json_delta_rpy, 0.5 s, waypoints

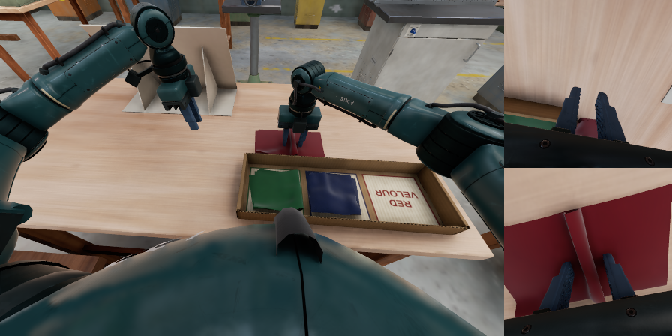R 557 -38 14, 0 0 -100, 10 -99 0, 39. L 474 230 124, 2 -13 -99, 100 8 1, 21. Base. Head 10 52. Camera 103 13 441, 61 11 -79, 17 -98 0

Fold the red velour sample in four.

{"right": {"position": {"x": 0.1, "y": -5.5, "z": 0.6}, "rotation": {"roll": 0.0, "pitch": 0.2, "yaw": 0.0}, "grip": 0.35}, "left": {"position": {"x": 0.5, "y": 0.0, "z": -0.4}}, "base": {"forward": 0.0, "left": 0.1, "turn_left": 0.0}, "head": {"pan": -0.1, "tilt": 0.0}}
